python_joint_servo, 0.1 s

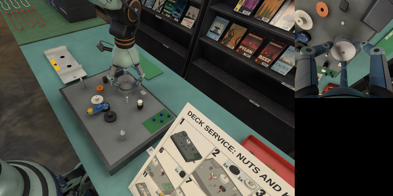R joints -9 8 112 -2 49 15, 401 65 896, 0 0 -100, 100 -8 0, 58, tips 0 -39 146, 32 19 146, -31 18 146. Torso joints 155. Base. Camera 138 -286 1295, 49 45 -75, 72 -69 6
arm.servo_j([-0.161, 0.132, 1.954, -0.043, 0.861, 0.261])
arm.gripper.move(0.058)
arm.move_thumb(0.000, -0.039, 0.146)
arm.move_index(0.032, 0.019, 0.146)
arm.move_middle(-0.031, 0.018, 0.146)
torso.move(0.155)
base.move(0.000, 0.000, 0.000)

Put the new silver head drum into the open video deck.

arm.servo_j([-0.159, 0.136, 1.954, -0.042, 0.856, 0.259])
arm.gripper.move(0.043)
arm.move_thumb(0.000, -0.035, 0.145)
arm.move_index(0.028, 0.015, 0.145)
arm.move_middle(-0.029, 0.017, 0.146)
